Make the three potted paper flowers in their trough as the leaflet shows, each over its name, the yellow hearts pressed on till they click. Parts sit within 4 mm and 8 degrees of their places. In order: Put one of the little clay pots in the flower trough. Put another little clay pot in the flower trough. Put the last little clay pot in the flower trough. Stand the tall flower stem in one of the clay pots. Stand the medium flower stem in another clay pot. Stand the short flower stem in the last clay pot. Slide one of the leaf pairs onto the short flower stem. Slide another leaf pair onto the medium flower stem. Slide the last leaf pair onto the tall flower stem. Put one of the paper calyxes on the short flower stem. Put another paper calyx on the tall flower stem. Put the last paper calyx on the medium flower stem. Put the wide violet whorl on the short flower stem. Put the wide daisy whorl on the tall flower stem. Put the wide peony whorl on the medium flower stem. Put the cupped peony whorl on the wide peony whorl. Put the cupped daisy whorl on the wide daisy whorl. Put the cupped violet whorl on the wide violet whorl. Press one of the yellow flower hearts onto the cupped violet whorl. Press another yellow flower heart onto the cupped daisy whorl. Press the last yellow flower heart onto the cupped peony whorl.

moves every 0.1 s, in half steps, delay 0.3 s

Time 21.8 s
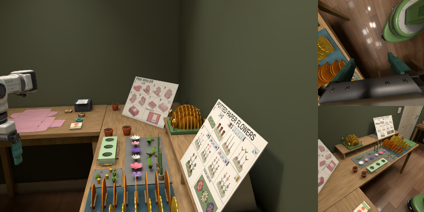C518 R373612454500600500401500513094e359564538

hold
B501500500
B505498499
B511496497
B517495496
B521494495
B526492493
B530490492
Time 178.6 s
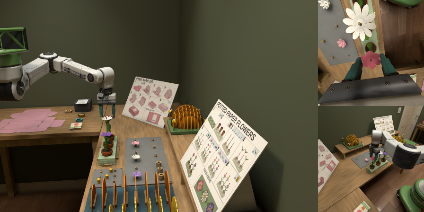C518 R429630612500600500400500493052e349558639

hold
hold
R500482500
R504462499500500500488
R519444495
R539440488
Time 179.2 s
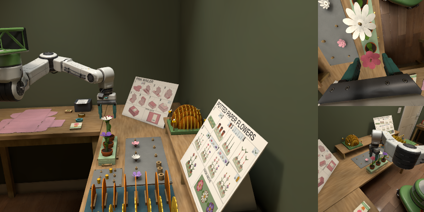C518 R429630612500600500400500493063e348558639

R567460482
R587492476
R593524474500498500500
R589546475
R579566478
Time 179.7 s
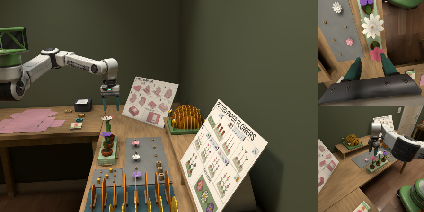C518 R437618610500600500400500493052e355552637

R567580482502500499500
R552590488
R538598491502498499500
R525604493
R516602495
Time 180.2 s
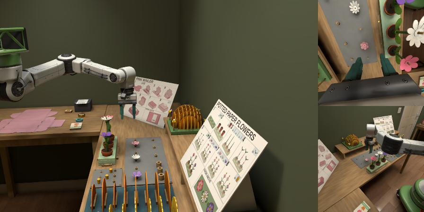C518 R459631605500600500400500492051e377561630

R508586497
R502564499
R500534500
hold
R500500500
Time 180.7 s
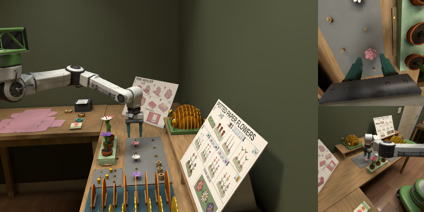C518 R465656603500600500400500491051e385576627

hold
hold
R500514500
R500526500500500500487
R499522498
R500508500
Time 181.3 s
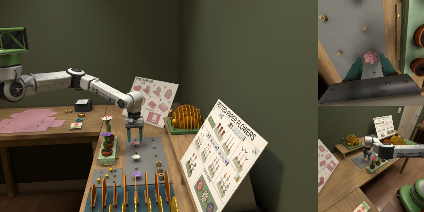C518 R465661603500600500400500491051e386578626

hold
hold
hold
hold
hold
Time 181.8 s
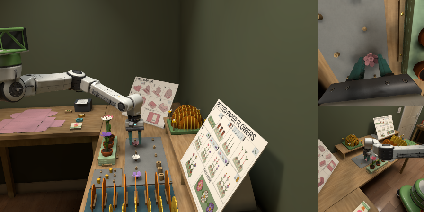C518 R465664603500600500400500491039e386581626

R500482500
R499460498
R494430502
R484410505
R470398513e463444523
R455400517
R444404522
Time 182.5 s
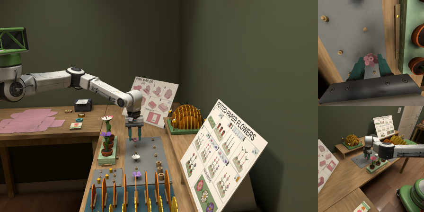C518 R465657603500600500400500491039e385576627

R437410526
R429418529
R423424531
R420434531
R420450531
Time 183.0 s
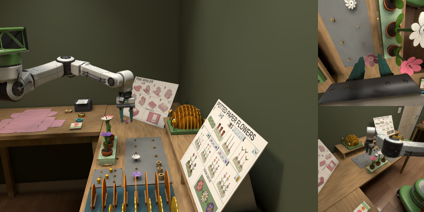C518 R451630608501600501400501491039e367558634

R440484523
R465514514
R488522504
R497512502
R500504500
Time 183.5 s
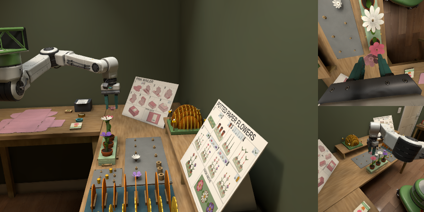C518 R434618615501600501400501491039e351551637

hold
hold
hold
R489506486500504500500
R478512474500506500500
R481516479
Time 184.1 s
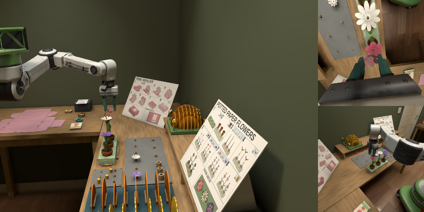C518 R432621615500600500400500491039e350553638

R494516492
R499516498
R499514498
R500508500
hold
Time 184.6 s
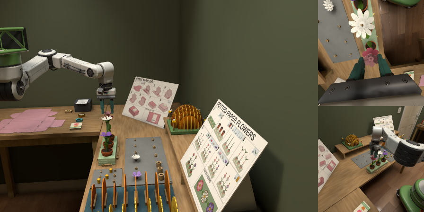C518 R429624612500600500400500494039e348554639

R500500500
hold
hold
R500506500
R500510500
R500510500
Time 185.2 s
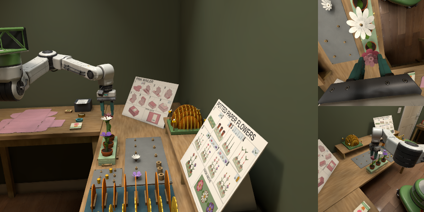C518 R429626612500600500400500494039e348555639

R500506500500500500511
hold
hold
hold
hold
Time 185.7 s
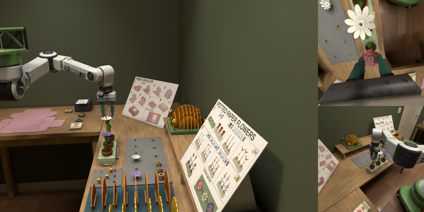C518 R429628612500600500400500494039e348556639

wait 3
R499482498
R503462498500500500504
R521444491
R544440482
R569466462
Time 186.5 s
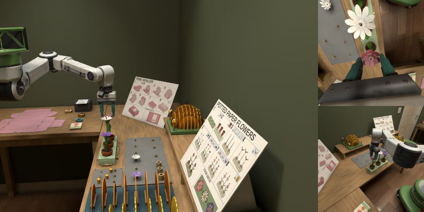C518 R429627612500600500400500494050e348556639

R584502449500498500500
R587530436
R581544431
R571554425
R562560423
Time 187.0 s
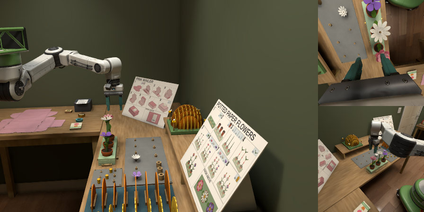C518 R445619604500600500400500493054e367553633

R552564420
R545568418
R537570417500498500500
R530574417
R522580420500498497500
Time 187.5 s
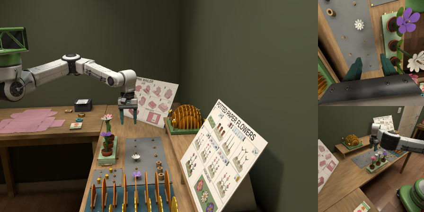C518 R461632587500600500400500493054e385560626

R515582428
R508574448
R503562470
R500536490
R499512496500500500500
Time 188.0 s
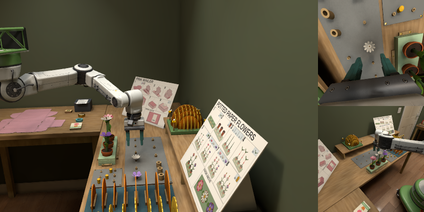C518 R469654565500600500400500491054e402575613

hold
hold
hold
R501514502
R500526500500500500487
